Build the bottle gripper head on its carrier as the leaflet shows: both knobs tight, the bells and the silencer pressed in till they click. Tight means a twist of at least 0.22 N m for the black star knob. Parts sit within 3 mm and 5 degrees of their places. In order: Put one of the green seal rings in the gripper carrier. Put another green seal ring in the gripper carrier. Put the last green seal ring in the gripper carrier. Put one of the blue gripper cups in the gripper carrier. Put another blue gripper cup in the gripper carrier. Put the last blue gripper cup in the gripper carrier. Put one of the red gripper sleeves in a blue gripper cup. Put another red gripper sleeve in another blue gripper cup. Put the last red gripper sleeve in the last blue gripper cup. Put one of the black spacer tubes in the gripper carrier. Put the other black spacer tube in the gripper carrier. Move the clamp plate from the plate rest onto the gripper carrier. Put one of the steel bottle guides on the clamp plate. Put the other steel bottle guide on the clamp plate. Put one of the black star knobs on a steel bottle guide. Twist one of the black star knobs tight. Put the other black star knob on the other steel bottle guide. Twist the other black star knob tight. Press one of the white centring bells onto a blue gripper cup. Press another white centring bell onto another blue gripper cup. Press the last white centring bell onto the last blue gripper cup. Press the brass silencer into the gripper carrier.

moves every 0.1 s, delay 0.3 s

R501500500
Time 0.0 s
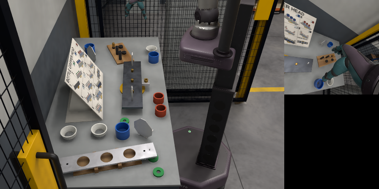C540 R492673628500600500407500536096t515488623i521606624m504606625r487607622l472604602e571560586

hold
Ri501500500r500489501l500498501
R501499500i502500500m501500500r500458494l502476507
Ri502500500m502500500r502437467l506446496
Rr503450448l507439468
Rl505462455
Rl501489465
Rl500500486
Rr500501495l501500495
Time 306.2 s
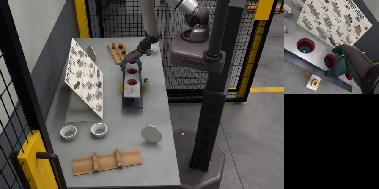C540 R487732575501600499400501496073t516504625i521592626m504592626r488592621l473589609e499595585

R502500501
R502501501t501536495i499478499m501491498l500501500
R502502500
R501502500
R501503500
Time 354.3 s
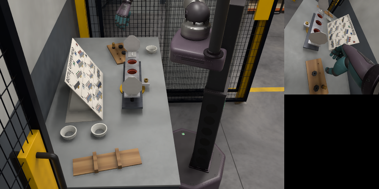C540 R475703658495600502464500407046t515514625i520581627m504569623r488572620l473576609e562631651

Rm501498491l501496471
Rm500500497
Rm500500498r500501495l500500495
R501500499500501500500t500508501i499492502r500501495
R499505501500502500500t500517501i499481502
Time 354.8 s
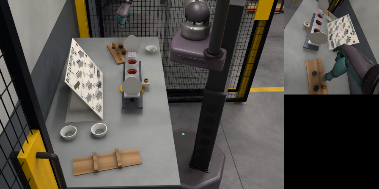C540 R475703658495600502464500407071t515488623i516605623m506543577r490539571l479539563e562631651

R498512503500504499500t500516501e497511501
R495523506500507499500t500513500i500487500
R494531509500509498500t500505500i500497500
R494539511499511498500t500517499i501485499m500500498r500500498l500500498
R493543513499512498500t500505500i500495500m500500499r500501500l501500500
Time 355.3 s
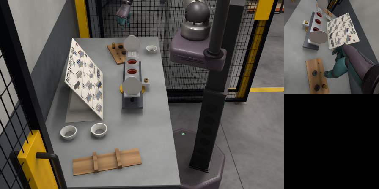C540 R474706659496600502462500408046t515504624i515587625m506544575r490540566l479539560e562632651

R493546514499513499500t501518498i502483498m500500498r500500498l500501499
R492546515499513499500t500496500i500505500m500500501r500500501l500500501
R493547512500511499500
R494547508500509499500e488532496
R496545504
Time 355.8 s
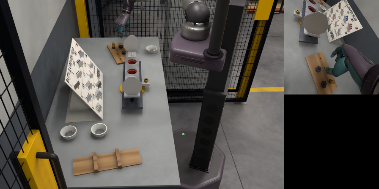C540 R471723665499600500447500415022t515521623i516572625m506544573r490540565l479539559e557642651

R498543501
R499536500501501500500
R500528499
R500516499
hold
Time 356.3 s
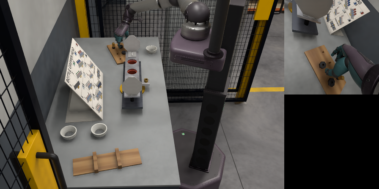C540 R469743668500600499438500421035t515512624i515581625m506544574r490540566l478539559e552655650

R500502499
hold
hold
hold
R502501499t500504500i500497500
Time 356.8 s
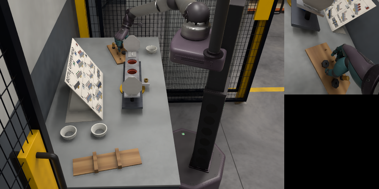C540 R469749668500600500438500421035t515512624i515581625m506544574r490540566l478539559e550660649

R503503500t501516499i501485499m500500498r500500498l500500499
R504507500t500506500i500494500m500500499r499500500l501500500
R503510500t501518497i501483497m500500498r500500498l501501498
R503513500t499494501i499506501m500500501r500500501l500500501
R502513499l500500501
R502511499
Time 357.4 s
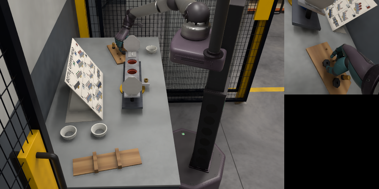C540 R469751668500600500438500421021t515522624i516572625m506544573r490540565l479539559e550660649

R501508499
hold
R500502498
hold
hold
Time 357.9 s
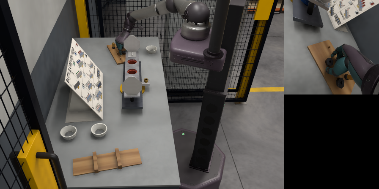C540 R470756668500600500438500421029t514517625i515577626m506544574r490540566l479539560e548664648

hold
R501499499t501507500i500494500
hold
Rt500506500i500494500
Rt500505500i500494500
Rt500505500i500494500
Rt500505500i500493500
